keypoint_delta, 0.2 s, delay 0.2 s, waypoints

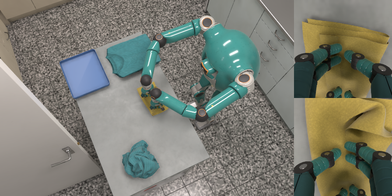R -6 1774 804, 5 100 3, 86 -6 51, 5, tips 0 -11 145, 12 10 146, -12 11 146. L 54 1775 715, 5 100 4, -86 7 -51, 3, tips 0 10 145, 12 -10 146, -12 -10 146. Base. Camera 1794, -1 92 40, 100 1 0

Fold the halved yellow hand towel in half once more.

R503502502489501493513499507t500493501i500508501m500506501 L504503504482501487515499506t500510502i500490502m500491501 B501500500
